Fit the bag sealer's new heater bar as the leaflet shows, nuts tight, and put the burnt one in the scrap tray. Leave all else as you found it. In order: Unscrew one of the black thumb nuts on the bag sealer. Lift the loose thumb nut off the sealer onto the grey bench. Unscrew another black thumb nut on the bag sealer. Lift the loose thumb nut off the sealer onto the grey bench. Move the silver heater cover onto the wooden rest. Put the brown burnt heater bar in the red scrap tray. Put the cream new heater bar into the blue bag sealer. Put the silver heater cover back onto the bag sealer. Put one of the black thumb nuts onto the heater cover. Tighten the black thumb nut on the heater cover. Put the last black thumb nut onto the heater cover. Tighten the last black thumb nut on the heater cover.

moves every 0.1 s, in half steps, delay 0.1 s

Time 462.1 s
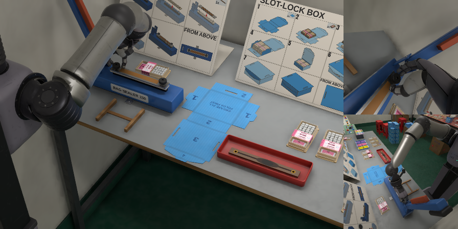C541 R445787637500600501405500532034t512516604i520563605m505563605r492534555e459702570

R495500497500406500500
R495502497500418500500
R496502500500432500500
R496500500498444499500
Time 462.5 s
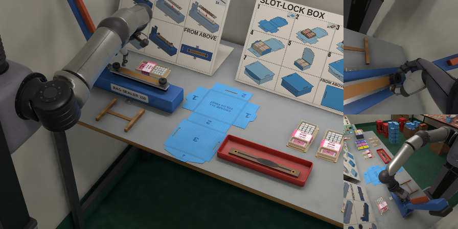C541 R445787637500600500402500480034t512516604i520563605m505563605r492534555e454717576

R496500498498460499500
hold
hold
hold
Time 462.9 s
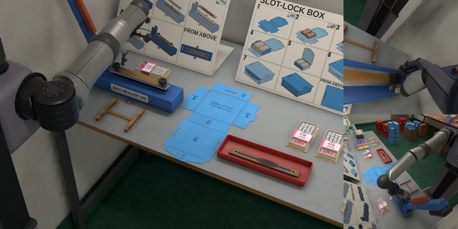C541 R445787637500600500409500459034t512516604i520563605m505563605r492534555e446732580

hold
hold
Rt500507500i500493500m500493500
Rt500512500i500488500m500488500
Rt501503500i500497500m500498500
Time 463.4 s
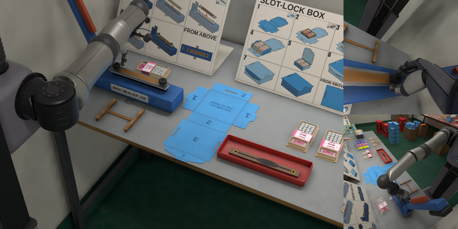C541 R445787637500600500409500459028t512519604i520560605m505559606r492534555e445733580

Rt501513497i499495499m500495498r500500499
Rt503526490i498490496m499490494r500500497
Rt505536482i498483493m499483491
R496496498t505534483m499485493
Rt506535483i498481493m500484493r500500498
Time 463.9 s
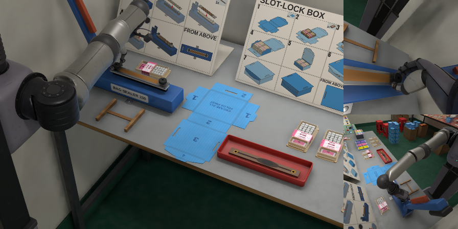C541 R445787637500600500409500459017t511525604i519555605m505554604r492534553e445733580

R496496498500506500500r500500498e511474496
R496496498500520500500r500500498
R499496497500536500500t507535482r500500498
R497496496502548501500
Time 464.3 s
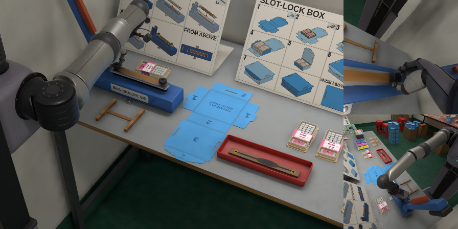C541 R445787637500600500407500464017t511525604i520555605m507553604r492534550e449726579

R497496496502554501500r500501498
R497496496500542500500
hold
R497496496500510500500
